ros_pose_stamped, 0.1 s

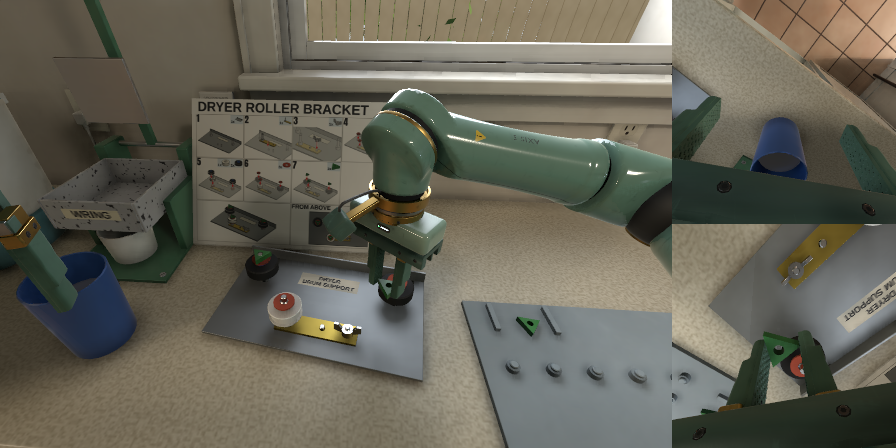R 443 -191 1007, -1 1 -100, 88 48 0, 27. L 416 201 1125, 0 0 -100, 0 100 0, 110. Base. Head -18 36. Camera 173 -27 1331, 77 -25 -59, -31 -95 0
right_pose: {position: {x: 0.4427, y: -0.1906, z: 1.0067}, orientation: {x: -0.509, y: -0.861, z: -0.001, w: 0.005}}
right_gripper: {position: 0.0275}
left_pose: {position: {x: 0.4165, y: 0.2012, z: 1.1253}, orientation: {x: 0.000, y: 1.000, z: 0.000, w: 0.000}}
left_gripper: {position: 0.1100}
base: {forward: 0.0000, left: 0.0000, turn_left: 0.000}
head: {pan: -0.315, tilt: 0.629}

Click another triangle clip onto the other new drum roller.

right_pose: {position: {x: 0.4687, y: -0.2189, z: 1.0062}, orientation: {x: -0.510, y: -0.860, z: 0.000, w: 0.002}}
right_gripper: {position: 0.0000}
left_pose: {position: {x: 0.4166, y: 0.2012, z: 1.1253}, orientation: {x: 0.000, y: 1.000, z: 0.000, w: 0.000}}
